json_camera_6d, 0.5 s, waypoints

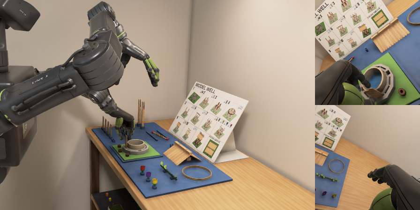R -69 -73 1052, -4 96 26, 99 0 16, 96, tips 15 -12 123, 21 106 124, 4 106 125, -13 107 122, -28 104 102. L -137 134 1439, 1 96 28, -89 13 -43, 11, tips 15 -29 124, 15 -65 126, 6 -44 72, -10 -40 65, -21 -39 58. Base. Camera 601, 4 -96 -26
{"right": {"position": [-0.069, -0.073, 1.052], "rotation": [-0.151, -0.265, 0.952, 0.988, 0.002, 0.157], "gripper": 0.096, "thumb": [0.015, -0.012, 0.123], "index": [0.021, 0.106, 0.124], "middle": [0.004, 0.106, 0.125], "ring": [-0.013, 0.107, 0.122], "little": [-0.028, 0.104, 0.102]}, "left": {"position": [-0.137, 0.134, 1.439], "rotation": [0.454, 0.249, -0.856, -0.891, 0.132, -0.434], "gripper": 0.011, "thumb": [0.015, -0.029, 0.124], "index": [0.015, -0.065, 0.126], "middle": [0.006, -0.044, 0.072], "ring": [-0.010, -0.040, 0.065], "little": [-0.021, -0.039, 0.058]}, "base": [0.000, 0.000, 0.000]}

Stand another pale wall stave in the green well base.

{"right": {"position": [-0.069, -0.073, 1.052], "rotation": [-0.151, -0.264, 0.953, 0.988, 0.002, 0.157], "gripper": 0.096, "thumb": [0.015, -0.012, 0.123], "index": [0.021, 0.106, 0.124], "middle": [0.004, 0.106, 0.125], "ring": [-0.013, 0.107, 0.122], "little": [-0.028, 0.104, 0.102]}, "left": {"position": [-0.137, 0.114, 1.435], "rotation": [0.454, 0.249, -0.856, -0.891, 0.132, -0.434], "gripper": 0.011, "thumb": [0.015, -0.028, 0.124], "index": [0.015, -0.064, 0.125], "middle": [0.006, -0.044, 0.074], "ring": [-0.010, -0.040, 0.065], "little": [-0.021, -0.039, 0.059]}, "base": [0.000, 0.000, 0.000]}
